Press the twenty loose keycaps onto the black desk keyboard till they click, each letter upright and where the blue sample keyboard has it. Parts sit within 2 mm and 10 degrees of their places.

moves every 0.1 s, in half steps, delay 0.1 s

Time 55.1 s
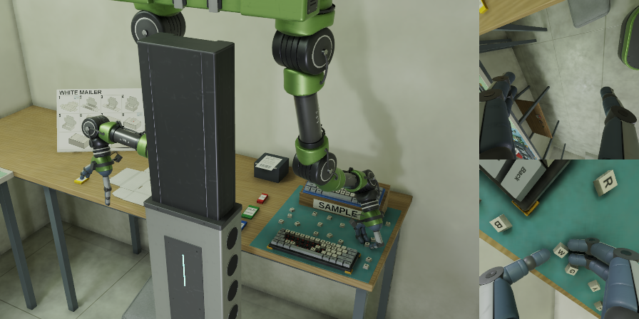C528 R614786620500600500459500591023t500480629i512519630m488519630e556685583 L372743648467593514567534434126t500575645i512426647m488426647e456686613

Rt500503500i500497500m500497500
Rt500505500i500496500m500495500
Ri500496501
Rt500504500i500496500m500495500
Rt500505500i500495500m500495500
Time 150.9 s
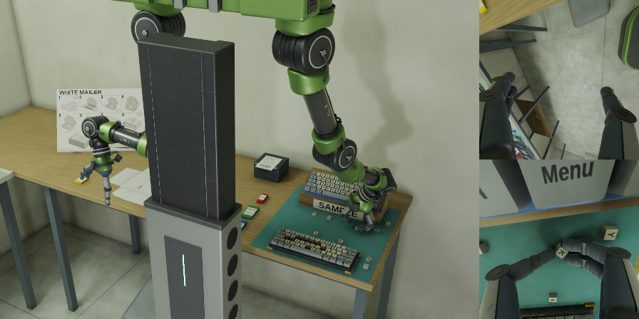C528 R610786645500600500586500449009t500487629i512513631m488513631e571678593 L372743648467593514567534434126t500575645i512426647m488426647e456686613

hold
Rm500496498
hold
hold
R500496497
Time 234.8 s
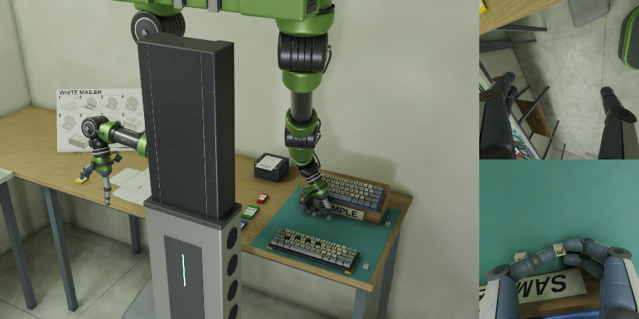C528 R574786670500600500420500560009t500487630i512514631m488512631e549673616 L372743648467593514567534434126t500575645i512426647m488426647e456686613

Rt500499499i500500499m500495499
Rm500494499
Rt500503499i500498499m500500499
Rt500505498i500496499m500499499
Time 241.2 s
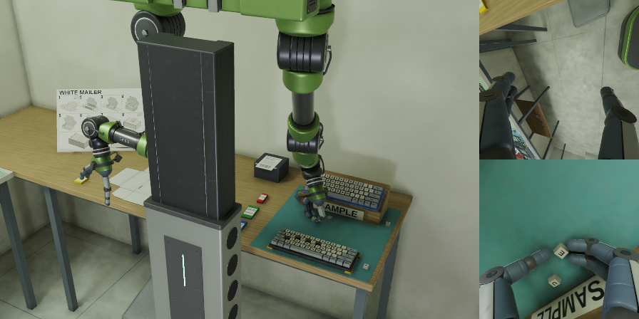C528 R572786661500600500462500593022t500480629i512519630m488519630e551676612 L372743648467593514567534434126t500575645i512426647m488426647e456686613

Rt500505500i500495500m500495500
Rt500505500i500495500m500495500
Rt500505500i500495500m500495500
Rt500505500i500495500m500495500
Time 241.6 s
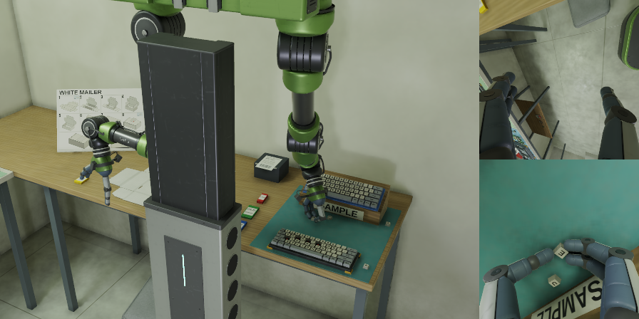C528 R572786661500600500462500593012t500485629i512514631m488515630e551676612 L372743648467593514567534434126t500575645i512426647m488426647e456686613

Rt500501499i500499499m500499499
Rt500503498i500498498m500498498
Rt500504497i500497498m500497498
Ri500497498
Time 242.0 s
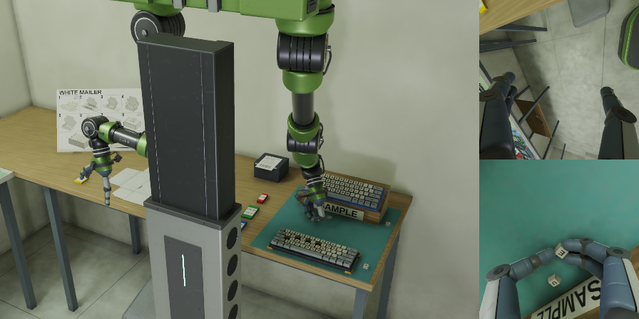C528 R572786661500600500462500593010t500486630i512513631m488514631e551676612 L372743648467593514567534434126t500575645i512426647m488426647e456686613

Rt500503498
hold
hold
R501494496
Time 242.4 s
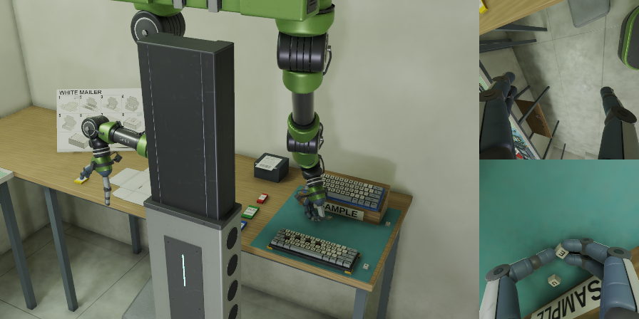C528 R572786661500600500462500593010t500487629i512513631m488514631e551676612 L372743648467593514567534434126t500575645i512426647m488426647e456686613

R501488496
R501478496500498500500
R500468497500494500500
R500460497500482500500
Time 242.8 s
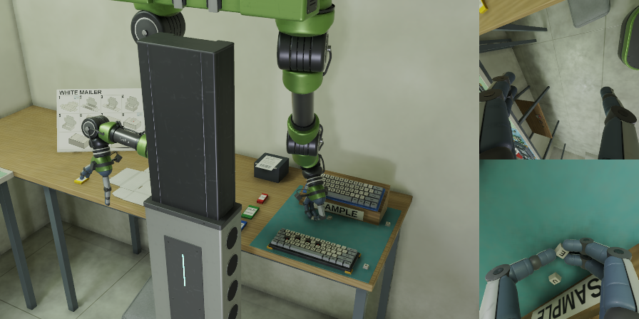C528 R572785660500600500462500593009t500487628i512513631m488514631e550677609 L372743648467593514567534434126t500575645i512426647m488426647e456686613

R498456499502468501500
R499460494502452501500
R495468489503438502500
R489480475503428502500
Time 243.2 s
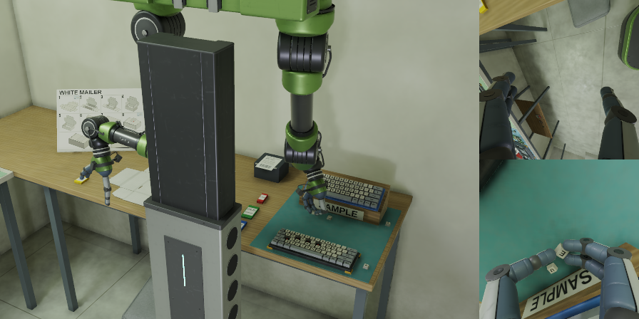C528 R572778660499600500449499586009t500487628i512513631m488514631e548681601 L372743648467593514567534434126t500575645i512426647m488426647e456686613

R479490458503424502500
R470496436503422502500
R461498420503422502500t500501500m500496497
R457498410503422502500
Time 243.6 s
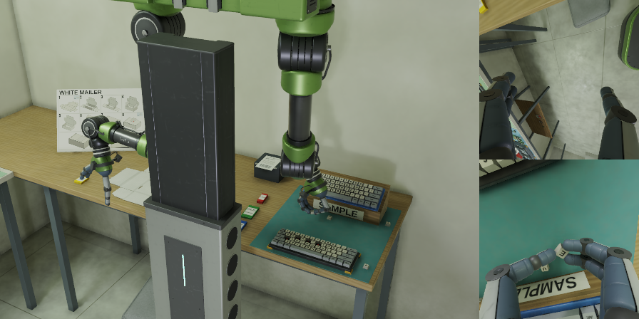C528 R569776655497600501419497558009t500487628i512513631m488514631e544685587 L372743648467593514567534434126t500575645i512426647m488426647e456686613

R454498407503422502500
R455500406500422503500t500502500i500497498
R455500408500424503500
R457500412500426503500
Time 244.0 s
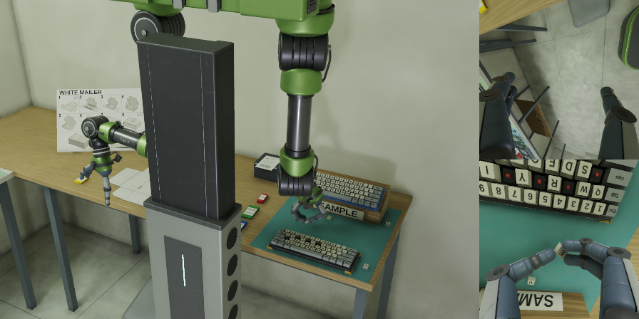C528 R562776641496600501402496518009t500487629i512513630m488513630e540687564 L372743648467593514567534434126t500575645i512426647m488426647e456686613

R460500419502432504500
R468500435500446503500t500503499
R478500452500462503500
R487500473
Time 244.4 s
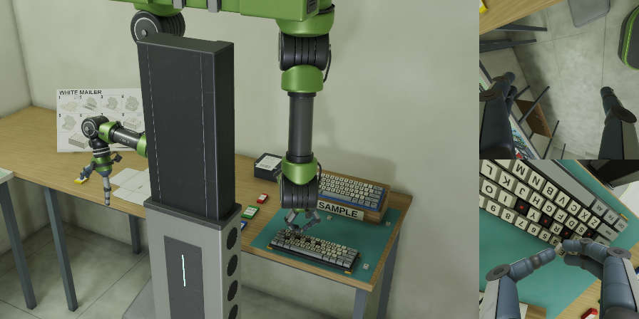C528 R555776628494600498402494479009t500487629i512512630m488513630e541685546 L372743648467593514567534434126t500575645i512426647m488426647e456686613

hold
hold
hold
hold
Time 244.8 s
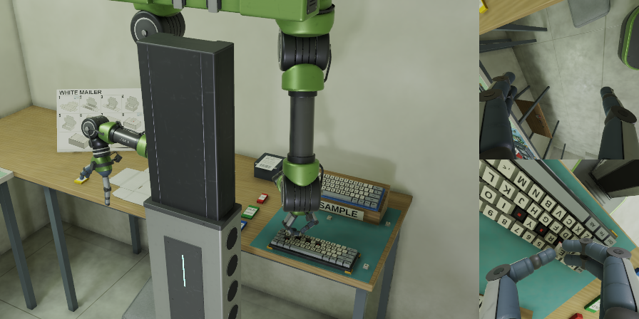C528 R553776624494600498405494471009t500487629i512513630m488513630e541684542 L372743648467593514567534434126t500575645i512426647m488426647e456686613

R501504498
R500510500499498502500
R500514500
R497516500
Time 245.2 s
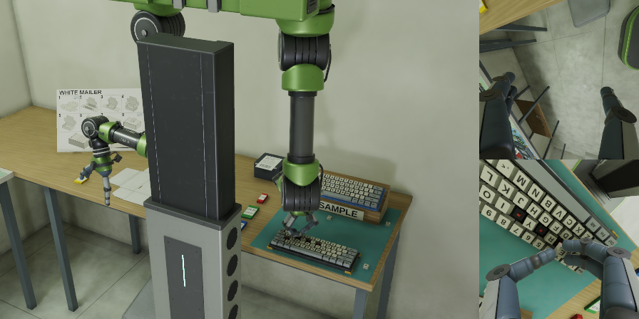C528 R553777624493600498405493471009t500487629i512513630m488513630e541684542 L372743648467593514567534434126t500575645i512426647m488426647e456686613

R497514500
R499510502t500502499i500498499m500498499
R500506500t500501500i500499500m500499500
Rt500499500i500501500m500501500
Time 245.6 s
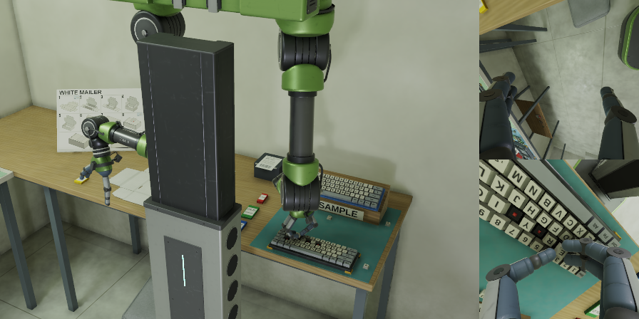C528 R553779625493600497405493470009t500487629i512513630m488513630e541684543 L372743648467593514567534434126t500575645i512426647m488426647e456686613

Rt500498500i500502500m500502500
Rt500496500i500504500m500504500
Rt500495500i500504500
hold
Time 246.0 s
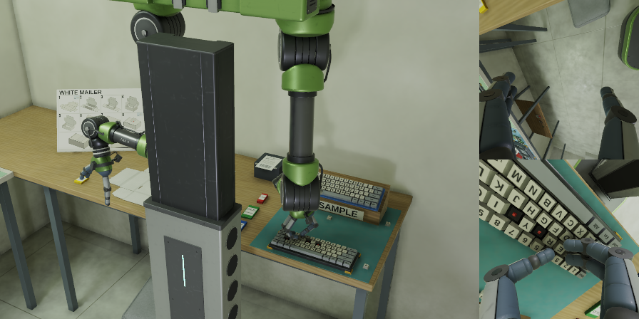C528 R553779625493600497405493470014t500484629i512515630m488516630e541684544 L372743648467593514567534434126t500575645i512426647m488426647e456686613

Ri500502500
hold
R501494498
R501490498
R501490498
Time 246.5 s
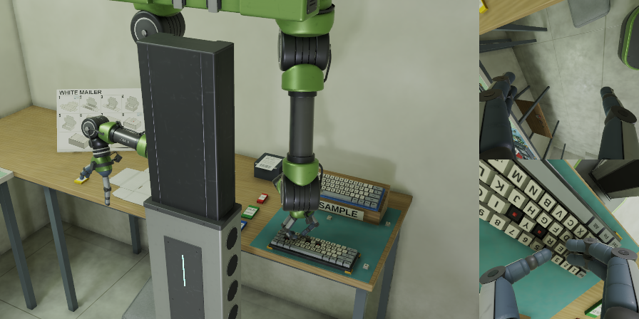C528 R553779625493600497405493470019t500481629i512518631m488518630e541684544 L372743648467593514567534434126t500575645i512426647m488426647e456686613

hold
hold
hold
R490498497502500501500
R482498494500500503500
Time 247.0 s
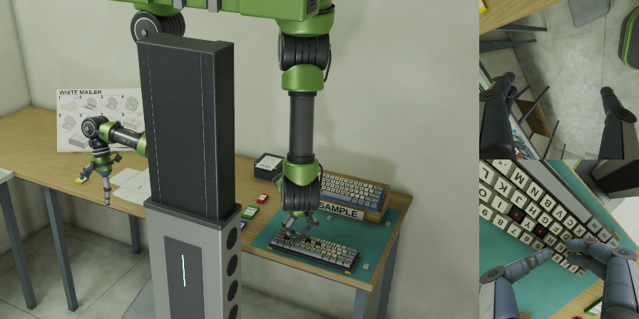C528 R553778625493600497405493470019t500481629i512518631m488518630e541684543 L372743648467593514567534434126t500575645i512426647m488426647e456686613

R474500491499500504500
R474502491499500504500
R480508493
R490512497500500503500
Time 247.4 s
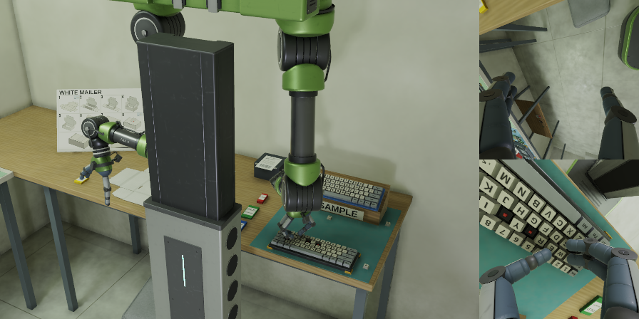C528 R549778624491600497405491470019t500481629i512518631m488518630e542684542 L372743648467593514567534434126t500575645i512426647m488426647e456686613

R496512499
R498510499
hold
Rt500499501
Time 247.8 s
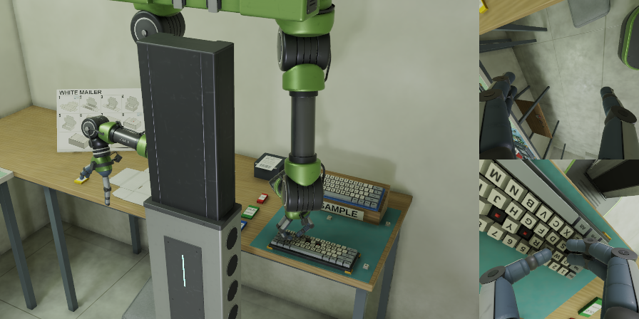C528 R548779624490600498405490470019t500482629i512518631m488518630e543684543 L372743648467593514567534434126t500575645i512426647m488426647e456686613

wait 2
R510496507500502500500t500494502i500504500m500504500
R522490521500508500500t500493502i500505500m500505500
R546484546500516497500t500489502i500507500m500507500
R567480568501524496500
R587484588500532493500t500498499
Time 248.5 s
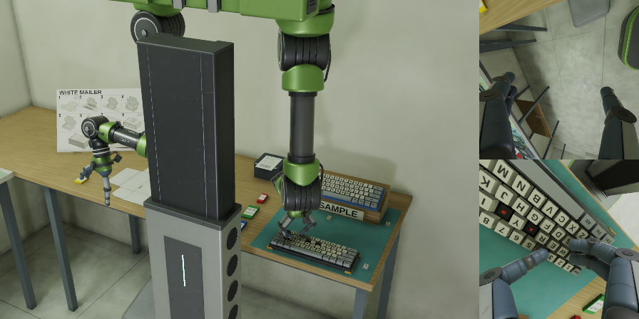C528 R551778626491600498404490473030t500475630i512522631m488522631e541684545 L372743648467593514567534434126t500575645i512426647m488426647e456686613

R602490601501536491500
R609496609500540490500t500502499
R612498611500540490500
R607498605500538490500
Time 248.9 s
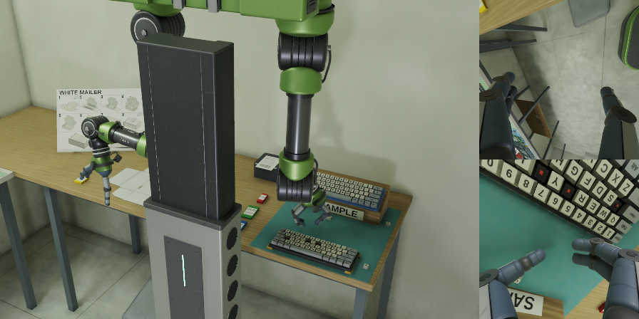C528 R566777642494600500400494492035t500473629i512525631m488525631e540687562 L372743648467593514567534434126t500575645i512426647m488426647e456686613

R598496593499534492500
R574496571500526493500
R552496550499520494500
R528498526
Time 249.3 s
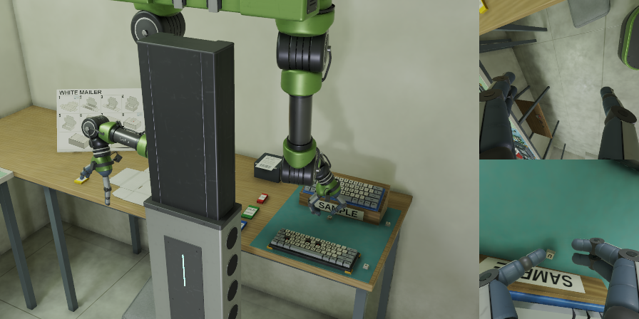C528 R583777658498600500401498512035t500473629i512525631m488525631e545686583 L372743648467593514567534434126t500575645i512426647m488426647e456686613

hold
hold
hold
hold
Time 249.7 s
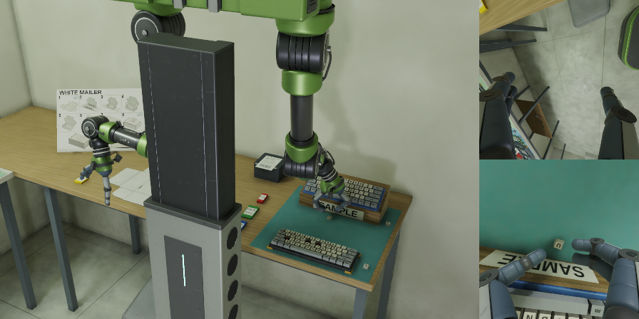C528 R586776661500600500401500517035t500473629i512525631m488525631e547685589 L372743648467593514567534434126t500575645i512426647m488426647e456686613

hold
R502512504t500501500i500499500m500499500
R504526508t500503499i500498499m500498499
R505538511t500501500i500499500m500499500
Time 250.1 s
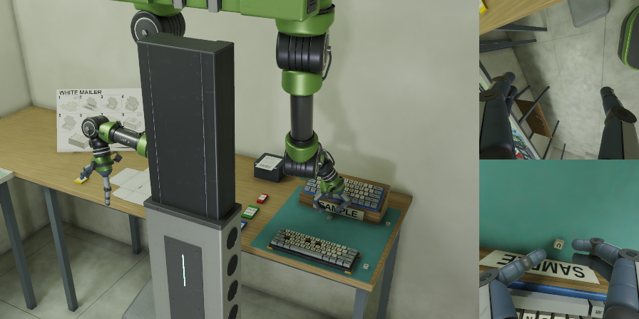C528 R586777661500600500401500517034t500474629i512525631m488525631e547684589 L372743648467593514567534434126t500575645i512426647m488426647e456686613

R506542509501500498500t500503499i500498499m500498499
R503538507t500502500i500498500m500498500
R502530501i500499500m500499500
R500518500t500501501i500499501m500499501
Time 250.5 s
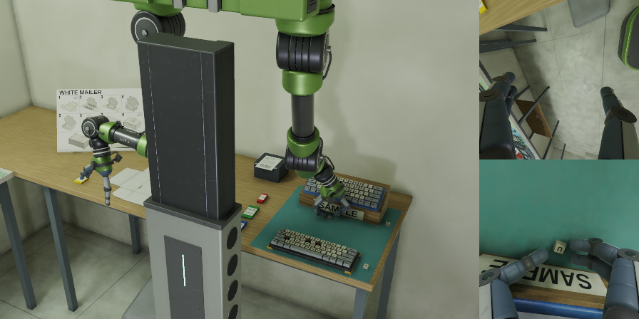C528 R587784663500600500401500517029t500477629i512523630m488523630e549683595 L372743648467593514567534434126t500575645i512426647m488426647e456686613

Rt500501500i500499500m500499500
Rt500499500i500500501m500500501
Rt500504500i500496500m500496500
Ri500495500m500495500
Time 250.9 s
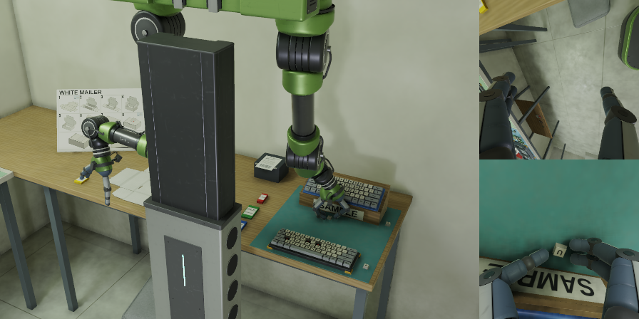C528 R587786663500600500401500517028t500477629i512522631m488522631e549682597 L372743648467593514567534434126t500575645i512426647m488426647e456686613

Ri500495500m500495500
Rt500505500i500495500m500495500
Rt500505500i500495500m500495500
Rt500505500i500495500m500495500
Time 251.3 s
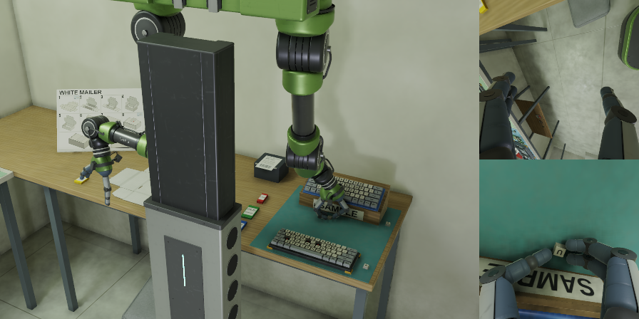C528 R587786663500600500401500517017t500482629i512517631m488517631e549682597 L372743648467593514567534434126t500575645i512426647m488426647e456686613

Rt500505500i500495500m500495500
Rt500505500i500495500m500495500
Rt500499500i500495500m500499500
R500500497t500499500i500494500
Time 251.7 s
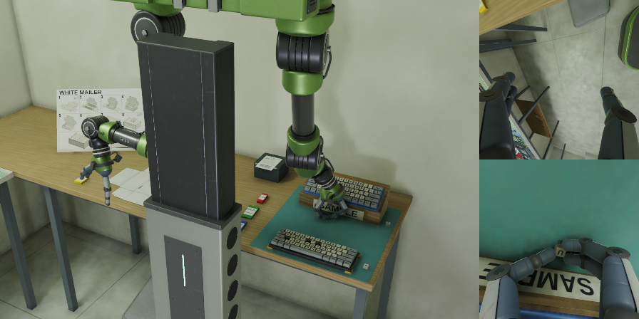C528 R587786663500600500401500517008t500487630i512512631m488513631e549682597 L372743648467593514567534434126t500575645i512426647m488426647e456686613

Ri500494499m500500499
Ri500494499
Rt500503499i500499499m500498499
Rt500504498i500499498m500496499
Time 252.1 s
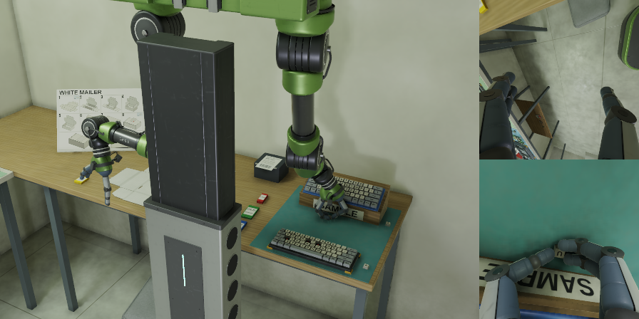C528 R587786663500600500401500517007t500485630i512507631m488513631e549682597 L372743648467593514567534434126t500575645i512426647m488426647e456686613

hold
R499498494
R498498489t500502499
R498498476i500499500m500496498
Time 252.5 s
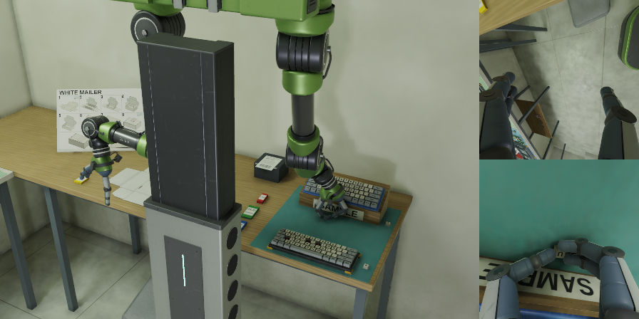C528 R587786663500600500401500517005t500487629i512507630m488513631e549682597 L372743648467593514567534434126t500575645i512426647m488426647e456686613

R494498464
R493498458
R494500464
R496500475
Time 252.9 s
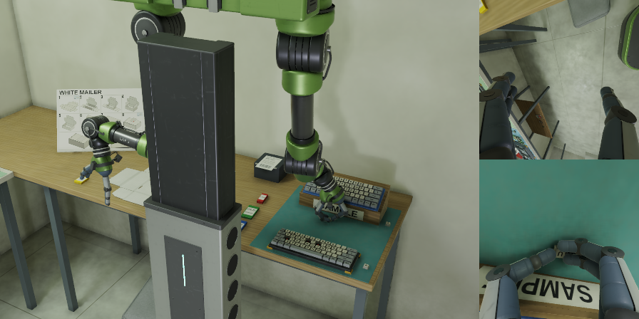C528 R586785658500600500401500517005t500487629i512507630m488512631e548684592 L372743648467593514567534434126t500575645i512426647m488426647e456686613

R498502486
Rt500501500m500498499
Rt500501500m500500501
Rt500498500i500502500m500502500
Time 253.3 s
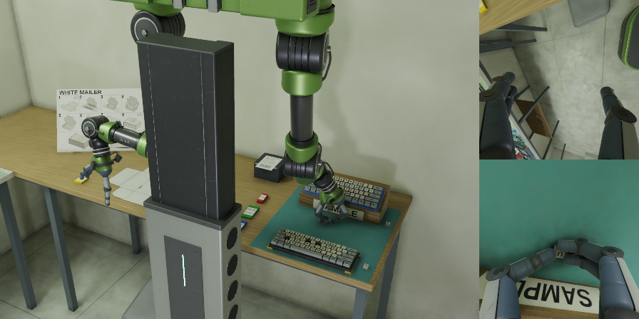C528 R586786656500600500401500517005t500487629i512506630m488512631e547685589 L372743648467593514567534434126t500575645i512426647m488426647e456686613

Rt500497500i500504500m500503500
Rt500496500i500505500m500504500
R500500497t500492500i500512501m500508500
Ri500512500
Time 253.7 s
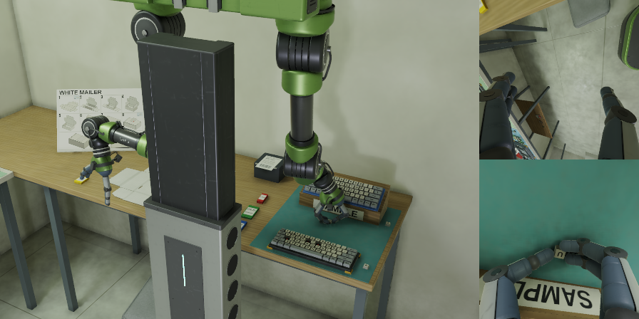C528 R586786656500600500401500517012t500484629i512510630m488516631e547685588 L372743648467593514567534434126t500575645i512426647m488426647e456686613

Ri500510500
Rm500503499
Rt500499500m500501499
R498492499t500496500i500504500m500504499
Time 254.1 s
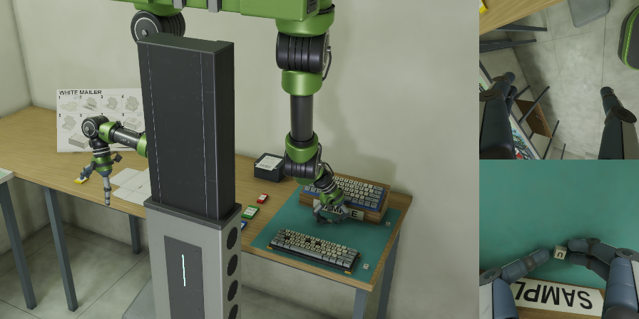C528 R586786656500600500401500517027t500478629i512521630m488522631e547685588 L372743648467593514567534434126t500575645i512426647m488426647e456686613

R498480499m500503500
R500466497
R500454497
R500450497
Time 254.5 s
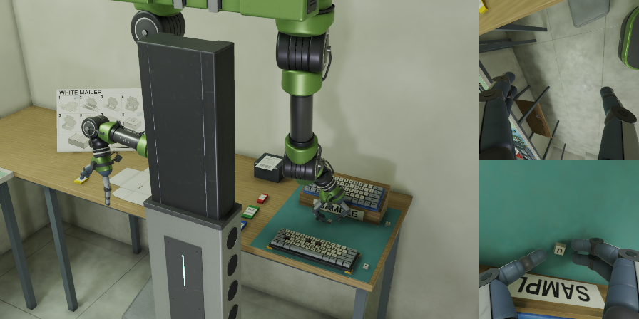C528 R586783656500600500401500517033t500474629i512524630m488524631e546685587 L372743648467593514567534434126t500575645i512426647m488426647e456686613

R500458500
R501470498499500502500
hold
hold
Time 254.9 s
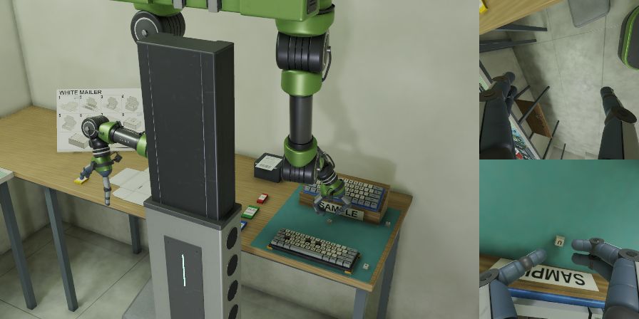C528 R586776656500600500401500517034t500474629i512525630m488525631e545686583 L372743648467593514567534434126t500575645i512426647m488426647e456686613

hold
R498498499
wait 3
R498500496
R496500495
R496500492
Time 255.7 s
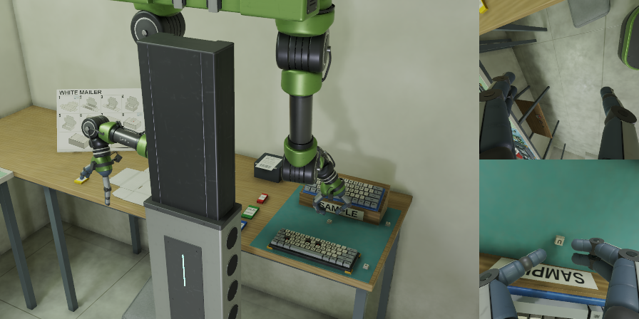C528 R586776656500600500401500517034t500474629i512525630m488525631e545686583 L372743648467593514567534434126t500575645i512426647m488426647e456686613

R494498491501500498500
hold
hold
hold
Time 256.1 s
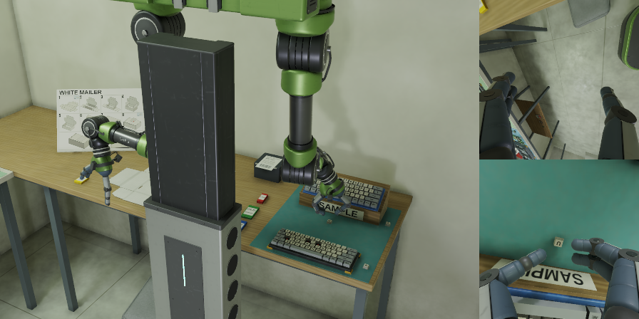C528 R585776655500600500401500517034t500474629i512525630m488525631e545686582 L372743648467593514567534434126t500575645i512426647m488426647e456686613

hold
hold
R500490500502510501500
R500478500502524501500
R500466500500548500500
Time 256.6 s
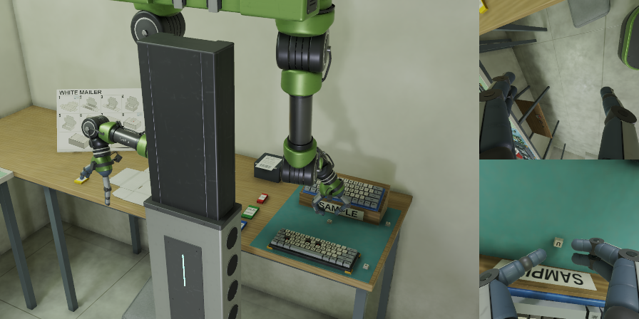C528 R585775655500600500402500519034t500474629i512525630m488525631e545686582 L372743648467593514567534434126t500575645i512426647m488426647e456686613

R498462499500570500500
R498470499500592500500
R499480502499606502500
R499490502499614502500
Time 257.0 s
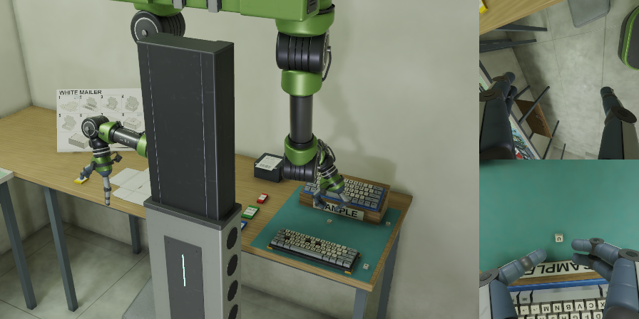C528 R585770655500600501417500556034t500474629i512525630m488525631e546685585 L372743648467593514567534434126t500575645i512426647m488426647e456686613

R499494502499616502500
R500498500500616503500
R501498498505616504500
R500498497510616503500
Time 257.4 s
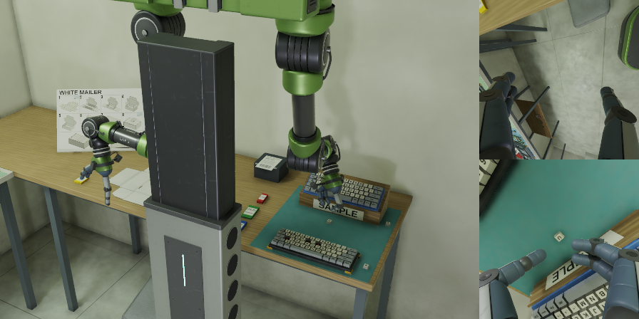C528 R584770656500600502468498595034t500474629i512525630m488525631e550683595 L372743648467593514567534434126t500575645i512426647m488426647e456686613

R500498497516616502500
R500498497514618498500
R500498497507618500500
R500500500496618505500
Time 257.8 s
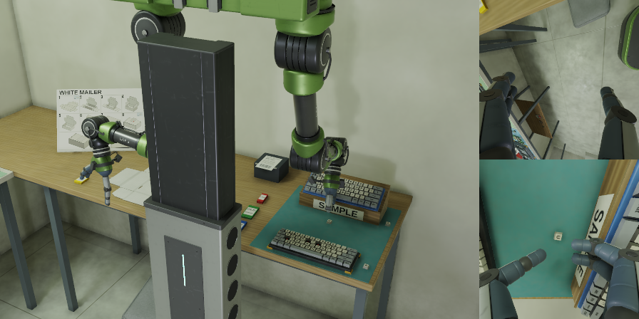C528 R585769656504600509532490594034t500474629i512525630m488525631e553682595 L372743648467593514567534434126t500575645i512426647m488426647e456686613

R502502501489616509500
R500516503488610513500
R502530501491600513500
R500538497494578508500
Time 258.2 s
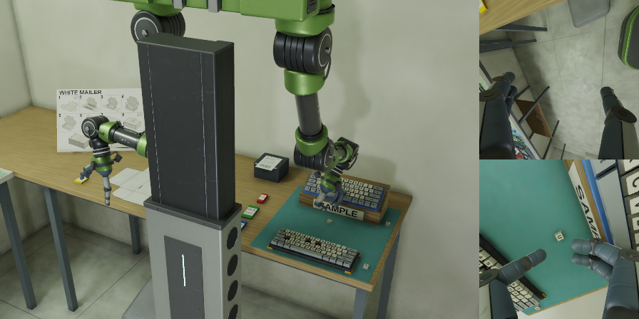C528 R585771656503600502582496557034t500474629i512525630m488525631e557681596 L372743648467593514567534434126t500575645i512426647m488426647e456686613

R500536497498556503500
R500524497499532502500
R498512499502516501500
hold
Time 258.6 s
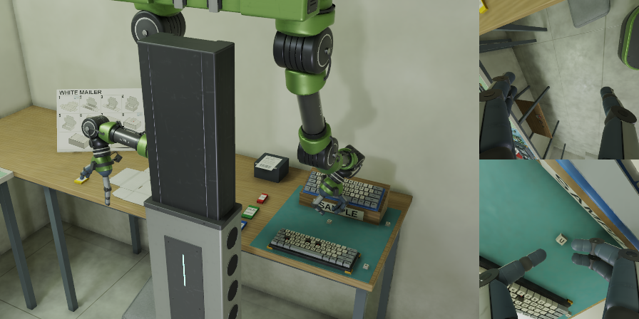C528 R585776656501600499596500529034t500474629i512525630m488525631e560680597 L372743648467593514567534434126t500575645i512426647m488426647e456686613

hold
hold
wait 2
R501512498t500501500m500499500
R501526498t500503499i500498500m500498499
